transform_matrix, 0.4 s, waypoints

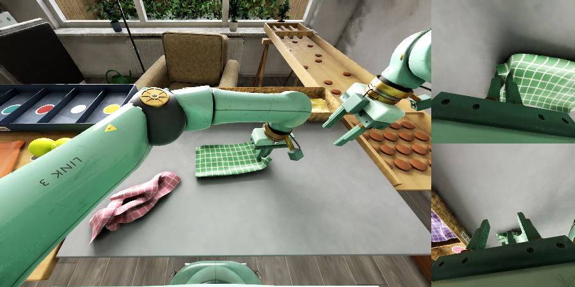R 494 -339 903, 0 18 -98, -100 0 0, 57. L 497 -161 783, 3 6 -100, -13 99 6, 11. Base. Head 0 52. Camera 216 0 1205, 62 0 -78, 0 -100 0
right matrix: 0.001 -1.000 0.000 0.494 -0.984 -0.001 0.178 -0.339 -0.178 0.000 -0.984 0.903; gripper: 0.057
left matrix: -0.991 -0.126 0.034 0.497 -0.124 0.990 0.062 -0.161 -0.041 0.058 -0.997 0.783; gripper: 0.011
base: 0.000 0.000 0.000
head: -0.002 0.901

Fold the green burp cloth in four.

right matrix: 0.000 -1.000 -0.003 0.494 -0.984 0.000 0.178 -0.339 -0.178 0.003 -0.984 0.903
left matrix: -0.991 -0.126 0.033 0.496 -0.123 0.990 0.076 -0.157 -0.042 0.071 -0.997 0.781; gripper: 0.007
head: -0.003 0.900
